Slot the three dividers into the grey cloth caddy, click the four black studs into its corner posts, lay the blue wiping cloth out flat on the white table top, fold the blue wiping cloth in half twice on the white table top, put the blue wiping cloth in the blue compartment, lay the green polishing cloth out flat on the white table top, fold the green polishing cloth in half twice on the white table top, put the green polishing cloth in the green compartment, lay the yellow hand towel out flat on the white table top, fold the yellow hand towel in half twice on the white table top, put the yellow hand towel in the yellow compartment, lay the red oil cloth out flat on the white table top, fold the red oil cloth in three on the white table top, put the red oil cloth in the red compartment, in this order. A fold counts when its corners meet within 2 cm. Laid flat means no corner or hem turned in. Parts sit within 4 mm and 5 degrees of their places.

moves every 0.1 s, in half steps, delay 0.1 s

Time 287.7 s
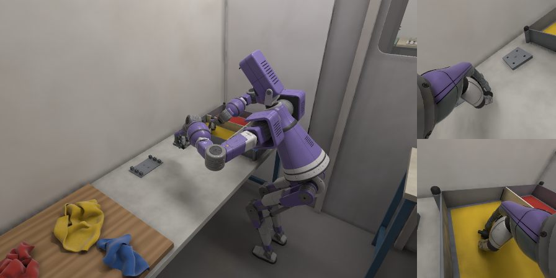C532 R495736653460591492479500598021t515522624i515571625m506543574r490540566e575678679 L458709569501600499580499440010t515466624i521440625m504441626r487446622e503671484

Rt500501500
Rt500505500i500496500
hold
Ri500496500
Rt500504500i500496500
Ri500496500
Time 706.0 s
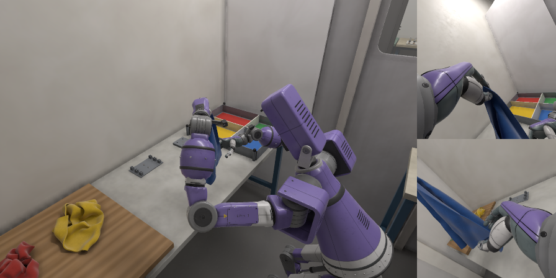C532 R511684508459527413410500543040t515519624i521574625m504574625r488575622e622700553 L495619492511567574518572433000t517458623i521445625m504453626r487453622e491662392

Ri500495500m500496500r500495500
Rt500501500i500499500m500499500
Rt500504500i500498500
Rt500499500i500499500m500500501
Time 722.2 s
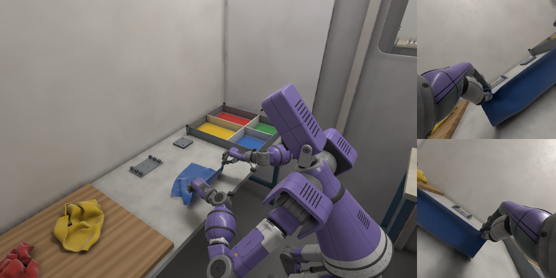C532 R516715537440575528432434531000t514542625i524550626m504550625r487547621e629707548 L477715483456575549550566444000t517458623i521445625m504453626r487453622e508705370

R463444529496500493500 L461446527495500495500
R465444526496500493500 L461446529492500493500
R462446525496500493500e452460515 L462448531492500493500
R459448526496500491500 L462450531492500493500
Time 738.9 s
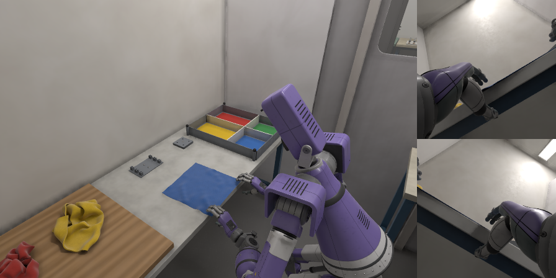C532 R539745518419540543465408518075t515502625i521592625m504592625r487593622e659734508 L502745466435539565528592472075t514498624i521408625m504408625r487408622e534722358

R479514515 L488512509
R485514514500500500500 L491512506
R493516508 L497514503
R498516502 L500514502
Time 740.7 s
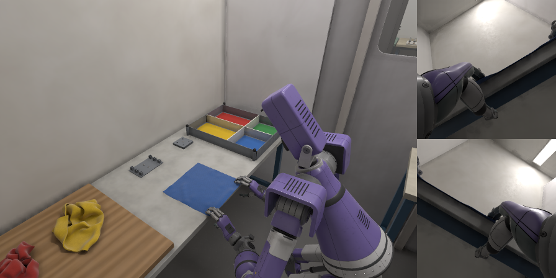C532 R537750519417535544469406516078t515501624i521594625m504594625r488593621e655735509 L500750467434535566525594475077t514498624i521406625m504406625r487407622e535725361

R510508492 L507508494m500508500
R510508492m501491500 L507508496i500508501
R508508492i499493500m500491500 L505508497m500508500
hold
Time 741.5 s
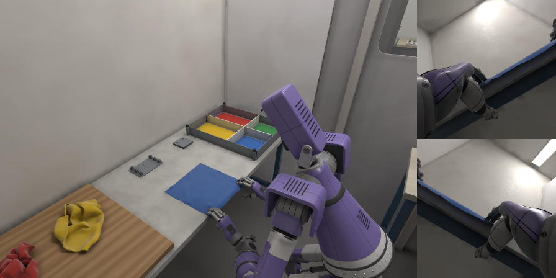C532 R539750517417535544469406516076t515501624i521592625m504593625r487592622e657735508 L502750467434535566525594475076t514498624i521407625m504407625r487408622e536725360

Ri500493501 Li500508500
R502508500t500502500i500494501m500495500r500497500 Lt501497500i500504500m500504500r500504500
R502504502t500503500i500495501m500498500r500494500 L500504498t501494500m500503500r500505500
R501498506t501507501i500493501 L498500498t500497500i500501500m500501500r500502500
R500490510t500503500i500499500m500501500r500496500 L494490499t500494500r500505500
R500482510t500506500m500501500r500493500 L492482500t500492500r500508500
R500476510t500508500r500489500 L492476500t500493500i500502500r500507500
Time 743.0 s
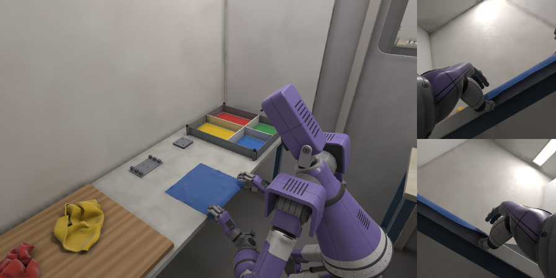C532 R540741519418536544468407517051t515526625i521591625m504593625r487565622e660732510 L501741465435537566526593474038t515477624i521425625m504423625r487430622e533720357

R502492498t500504500r500494500 L502492498t500498500i500504500m500505500r500505500
R502496498t500502500r500494500 L500496500r500505500
Rt500502500r500494500 Lt500496500i500504500m500505500r500505500
Rt500502500r500494500 Lt500496500i500504500m500505500r500505500
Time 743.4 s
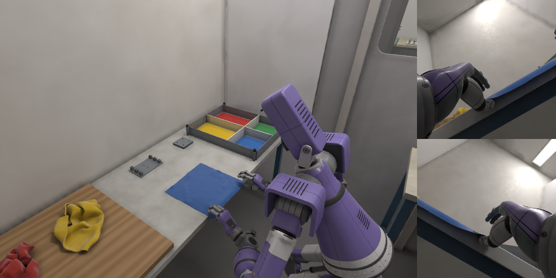C532 R541739518418536544468407517046t515531625i521591625m504593625r487557622e661732510 L501739465435537566526593474030t515475624i521431625m504430625r487437622e533719356

Rr500494500 Lt500496500i500504500m500505500r500505500
Rr500494500 Lt500496500i500504500m500505500r500505500
R498498500t499503500 L500498500t500496500i500504500m500505500r500505500
R498496502 Lt500496500i500504500m500505500r500505500
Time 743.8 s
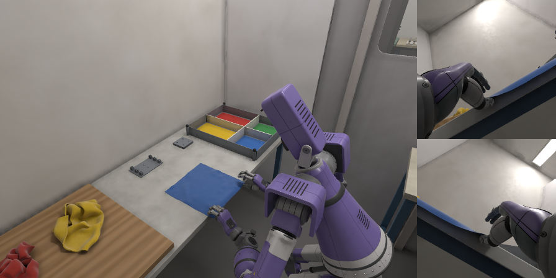C532 R541739518418536544468407517044t516533625i521591625m504593625r487550622e661732510 L501739465435536566526593474020t515471624i521435625m504436625r487443622e533719356

Rt500503500 L500498498t500496500i500504500m500505500r500506500
R502498500t500503500 Lt500496500i500504500m500505500r500506500
Rt500503500 L500498500t500496500i500505500m500505500r500506500
Rt500503500 Lt499496500i500505500m500505500
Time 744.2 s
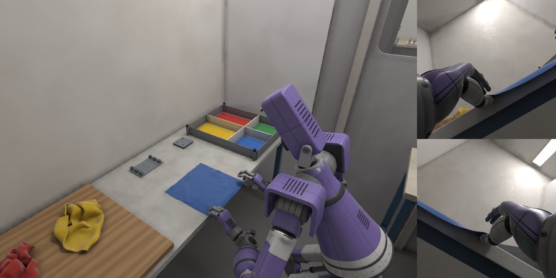C532 R541738519418536544468407517041t515536625i521591625m504593625r487547622e661731510 L501738465435536566526593474010t516466624i521440625m504442625r487449622e532719356

Rt500504500 Lt499495500i500505500m500505500
Lt500495500i500505500m500505500
Rt500504500 Lt500495500i500505500m500505500
Rt500506500 Lt500494500i500506500m500506500
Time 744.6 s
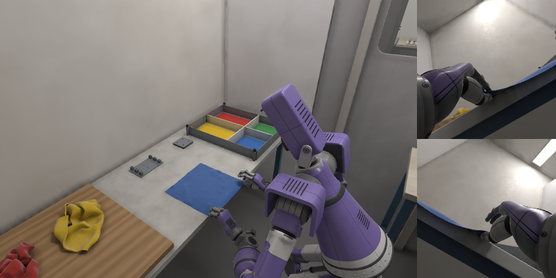C532 R541738519418536544468407517037t515540625i521591625m504593625r487547622e661731510 L501738465435536566526593474000t515461625i521445626m504447626r487453622e532719356

Lt500492499i500507498m500506499
Lt501491497i500505498m500504498
Rt500501499i500498500m500499500r499511502 Lt501483495i499508497m501507496
Rt500506498i500493500m500496500r500537500 Lt502477492i499510496m501508496
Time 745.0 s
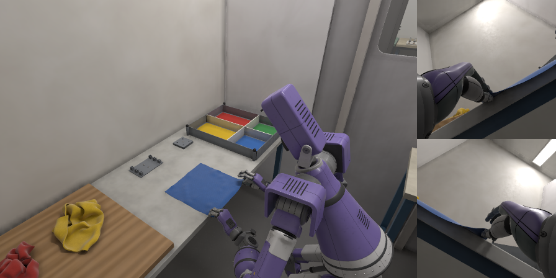C532 R541738519418536544468407517032t515546625i521591625m504593625r487547622e661731510 L501738465434536566526593474000t515463626i521450625m504450627r487453622e532719356

Rt500501500i500496500r499515501 Li499510496
Ri500495500m500495500r501489498
Ri500495500m500495500r501490498 Lt501477492
Ri500495500m500495500r502492498
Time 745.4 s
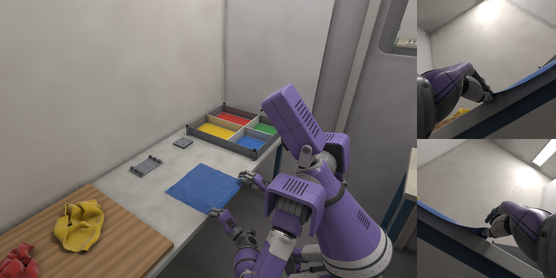C532 R541738519418536544468407517025t515548624i521586625m504589625r486565624e661731510 L501738465435536566526593474000t515462626i521451625m504450627r487453622e532719356

Ri500495500m500495500r501495499
Ri500495500m500495500r500494500
Ri500495500m500495500r500494500
Ri500495500m500495500r500494500
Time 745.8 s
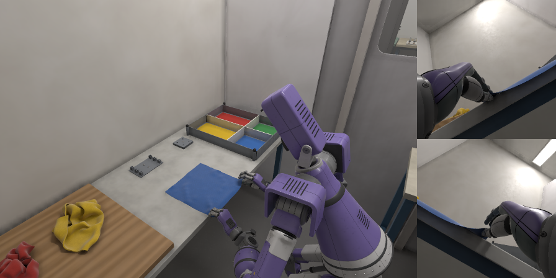C532 R541738519418536544468407517019t515547625i521579625m504583626r487554622e661731510 L501738465435536566526593474000t515462626i521451625m504450627r487453622e532719356

Ri500495500m500495500r500494500
Ri500495500m500495500
Ri500495500m500495500
Ri500495500m500495500
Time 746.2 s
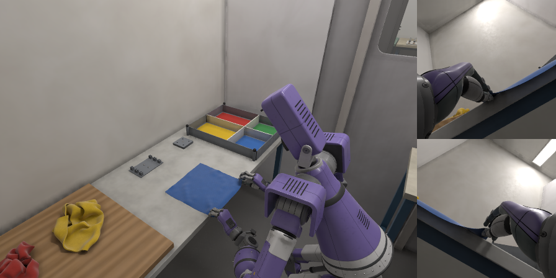C532 R541738519418536544468407517013t515547625i521573625m504577626r487548622e661731510 L501738465435536566526593474000t515462626i521451625m504450627r487453622e532719356

Ri500495500m500495500
Ri500495500m500495500
Ri500495500m500495500
Ri500495500m500494500
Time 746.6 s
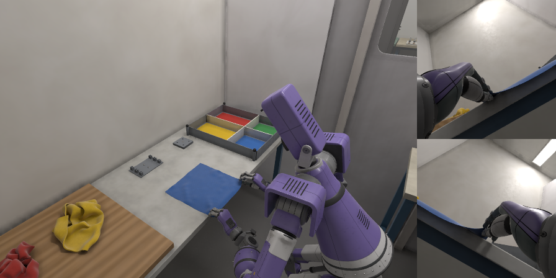C532 R541738519418536544468407517006t515547624i521567625m504570626r487547622e661731510 L501738465435536566526593474000t515462626i521451625m504450627r487453622e532719356

Ri500495500m500494500
Ri500495500m500494500
Ri500495500m500494500
Ri500494500m500494500
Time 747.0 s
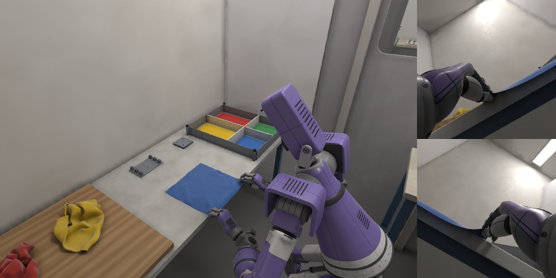C532 R541738519418536544468407517001t515546625i521561626m504563626r487547622e661731510 L501738465435536566526593474000t515462626i521451625m504450627r487453622e532719356

Ri500493499m500494499
Ri500492499m500494499
Ri500492499m500494499
Ri500492499m500494500
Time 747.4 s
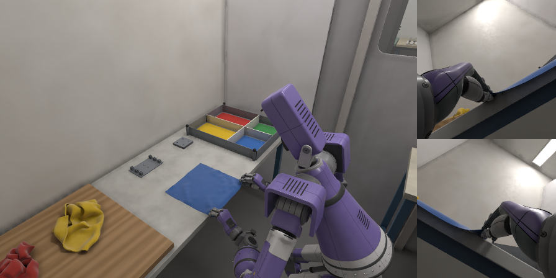C532 R541738519418536544468407517000t515543626i521558626m504558626r487547622e661731510 L501738465435536566526593474000t515462626i521451625m504450627r487453622e532719356

Ri500497499m500494500
Rm500493499
Rm500492498
Rt500512497i499491498m500497498
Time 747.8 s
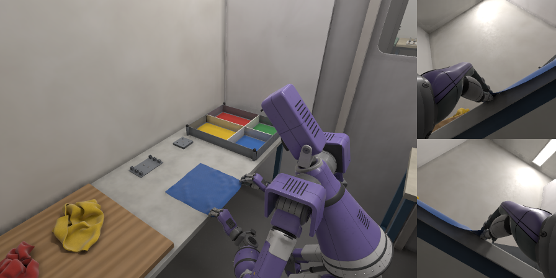C532 R541738519418536544468407517000t515541626i521556627m504553627r487547622e661731510 L501738465435536566526593474000t515462626i521451625m504450627r487453622e532719356

Rt501518494i499488496m500496497
Rt502524492i499485495m501494496
hold
hold
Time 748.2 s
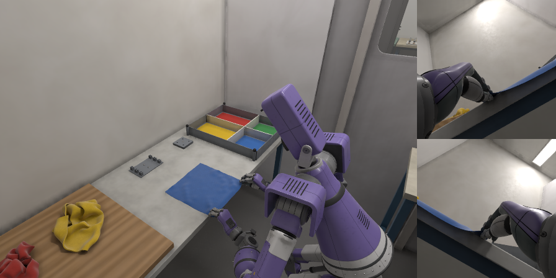C532 R541738519418536544468407517000t515542626i522555627m503553627r487547622e661731510 L501738465435536566526593474000t515462626i521451625m504450627r487453622e532719356

R497494503500500498500t502525491i498484494 L498496500498500498500t502475491i498512496m501508496
R493486506497500495500 L496486501495500495500
R488476509494500491500 L489476505492498492500t502475491
R483468514493500487500t501525490 L484470510492498490500
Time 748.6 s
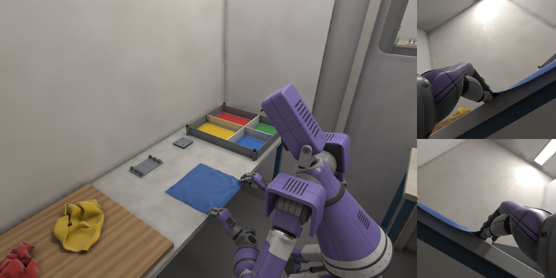C532 R540737519418538543466408518000t516542626i523555627m504553626r487547622e661732510 L501737465435539566527592472000t515461626i520449626m504450627r487453622e532718355

R474458520490502484500 L475462518487500487500
R464454524489502478500 L464452524482500482500
R458448530486500472500e440490573 L458446530479500478500
R454444535483498469500t503523491 L453446535476500477500
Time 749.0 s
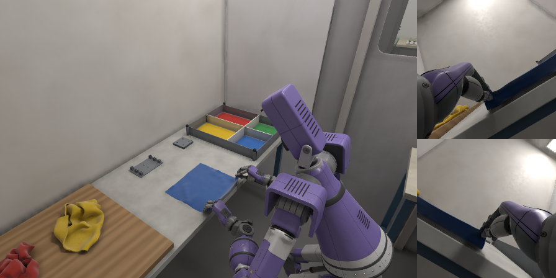C532 R535729523424551541455414525000t514544625i523555627m504552626r487547622e656733512 L495729468439552560537586464000t515460626i520449626m504450627r487453622e527714356

R453444535483498469500 L451444536474500477500e431462540
R454450533485498469500 L456448532476502475500
R454450533485500469500 L458450532476500475500
R456454532483500469500 L456456530474500475500
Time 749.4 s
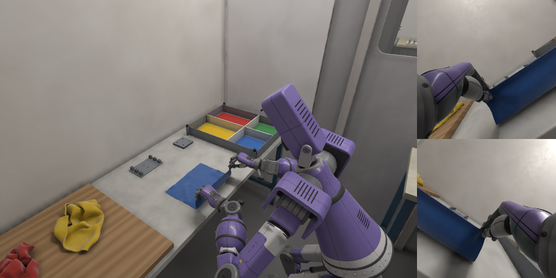C532 R525718531438571533437430533000t514545625i523555627m504552626r487547622e638727531 L485718476450571550550570450000t515460626i520448626m504450627r487453622e513707364

R456460530483498469500 L456460530474500475500
R454460531483498469500 L452458533476500475500
R452472531483500469500 L453472535476502475500
R449488536483500471500 L451486538476502475500
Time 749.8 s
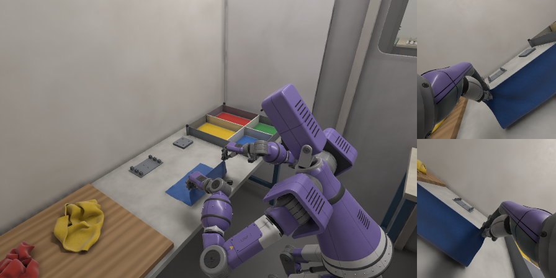C532 R516709537457587523423451540000t514545625i523555627m504552626r487547622e616717541 L476709482465587534562549438000t515459626i520448626m504449627r487453622e502700377

R445510539483500471500 L449508540476500475500
R446530541483500471500 L448532542476500477500e479486572
R449542540486500472500 L451548540479500480500
R455546537489500480500e458476495 L458548534484500483500
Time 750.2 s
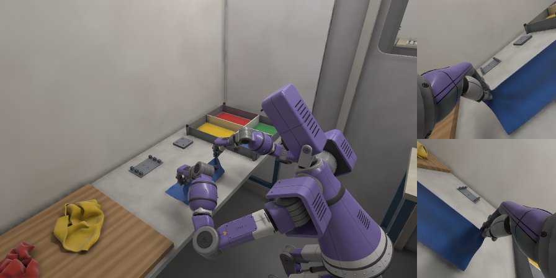C532 R505711545478597511414475545000t514545625i524555627m504552626r487547622e600709542 L465711490483597517568524431000t515459626i520448626m504449627r487453622e496695393

R456546534490500482500 L460548533484498485500
R456548532490502484500 L458548532485498487500
R459544528493502485500 L461546527487500489500
R470536521493500489500 L468534522492500492500i500515494
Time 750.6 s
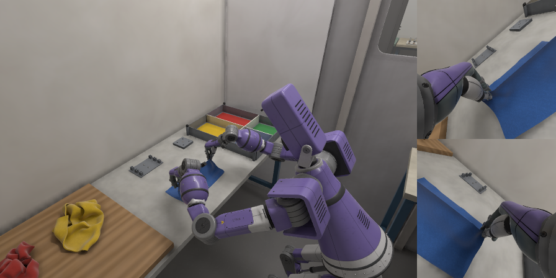C532 R496721552494600503412493547000t514545625i524555627m504552626r487547622e590704540 L457722497495600504570507429000t515459626i520448626m504449627r487453622e495695407

R483522514497500495500 L480520513495500495500
R493510508
L498502500t500477491
hold
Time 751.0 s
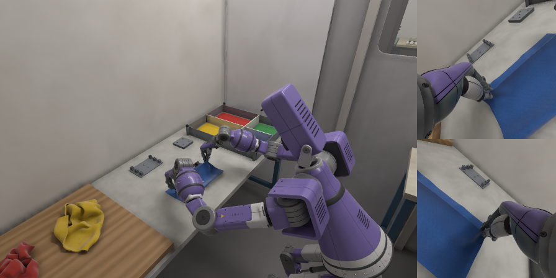C532 R492726555500600500412500547000t514545625i524555627m504552626r487547622e584701538 L452727500500600500570500429000t518459626i525448626m504451626r487453622e495694414

hold
hold
hold
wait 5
R495504503 L497504503
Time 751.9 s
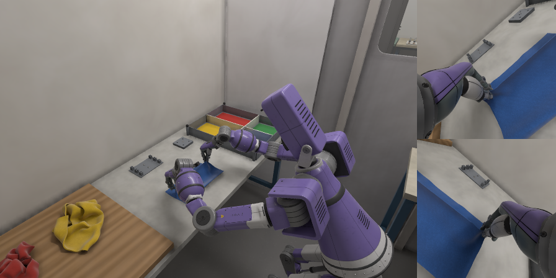C532 R492726555499600500412499547000t514545625i524555627m504552626r487547622e584702538 L452727500500600500570500429000t518459626i525448626m504452626r487453622e495694414

R489510507500500498500 L492508508
R482516510 L482512512
R477518515 L476516513
R475520516 L476518513
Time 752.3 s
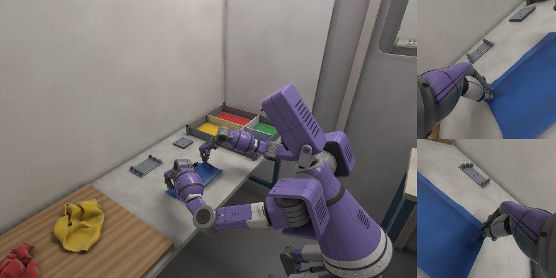C532 R490728557500600500412501547000t514545625i524555627m504552626r487547622e582701537 L450728501500600500570500429000t518459626i525448626m504452626r487453622e495694416

R477520517 L481516515
R481518515 L486514511
R484516512 L490514510
R488516509 L490514508
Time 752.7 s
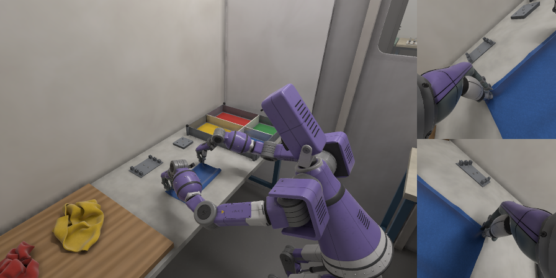C532 R484732560501600500412501547000t514545625i524555627m504552626r487547622e578699535 L446732504500600500570500429000t518459626i525448626m504452626r487453622e496694421

R490516510 L491514506
R492514508 L493510506
R493510504 L495508503
R497504503
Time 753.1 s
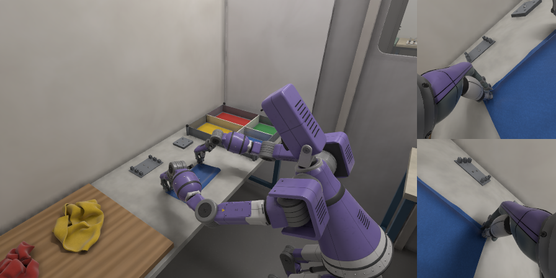C532 R482736562500600500412501547000t514545625i524555627m504552626r487547622e575698533 L444735506500600500570500429000t518459626i525448626m504452626r487453622e497694423

L500502500
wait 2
R500502500
Rt503521492i496485494 L498500500t499478491i495513495r500499500
R497500503t502512496i497491496m500497498r500504500 L497500503t498486494i496508496m500502497r500496500
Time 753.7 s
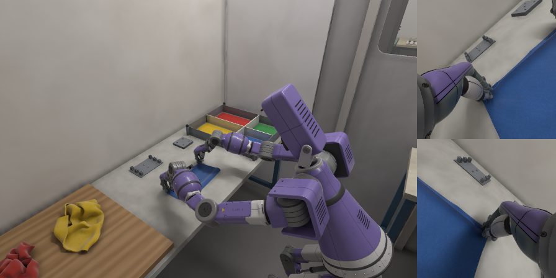C532 R482736562500600500412500547000t514545625i523555627m504552626r487547622e575697533 L443735506500600500570500429000t518459626i525448626m504452626r487453622e497694424

R493498506t501502498i498494497m500498498 L495500505t498495497i497504498m500498498r500495500
R489498507t501491499i499502498m500505499r501506499 L492500508t498506499i499494499m500490500r501494499
R489498505t502495499i499496498m500500499r500504500 L490500508t498498499i498496501m500496500r500497500
R487498507t502491499i499502499m500505500r500508500 L488498511t499503499i498492499m500493501r500493500
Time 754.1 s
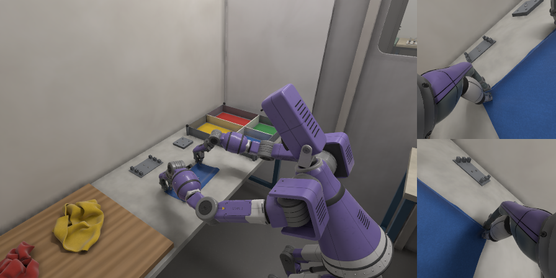C532 R480736563500600500412501547000t514541624i521556625m504555625r488552621e573696532 L442735507500600500570500429000t515462625i522447626m504446625r488448621e497693426

R487494507t501495500i500502500r500506500 L490496510t499501500i499497499m500498500r500495500
R491482504t500491500i500509500m500509500r500509500 L495486507t500508500i500493499m500492500r500491500
R496472501t500488500i500512500m500512500r500509500 L498474502t500512500i500489500m500489500r500488500
R500466498t500485500i500516500m500515500r500515500 L502466498t500516500i500485500m500486500r500489500
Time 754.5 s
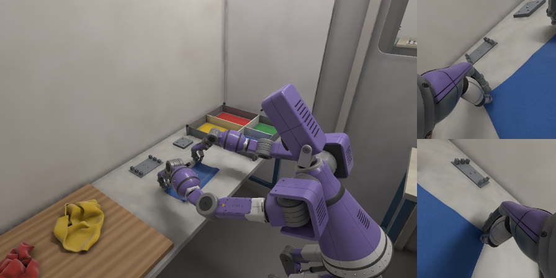C532 R478733565500600500412500547013t515533624i521560625m504561625r488561621e570692530 L440733509500600500570500429011t515466625i521440625m504440625r488440621e498691429

R502466500t500486500i500514500m500514500r500511500 L502464498t500515500i500486500m500485500r500486500
R500468500r500511500 L502468498r500489500
R500478500 L502478500i500495500
L500490500
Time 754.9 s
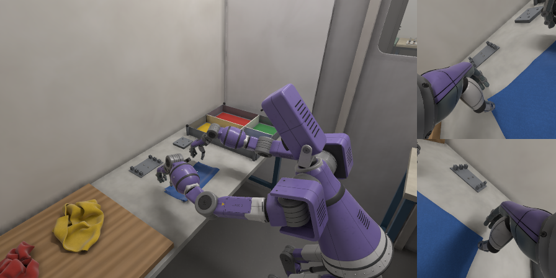C532 R478726564500600500412500547044t515518624i521576625m504576625r488575622e570689531 L441726509499600500570500429043t515482625i521424625m504424625r488424621e497689428

R502498500
hold
R500500500
hold
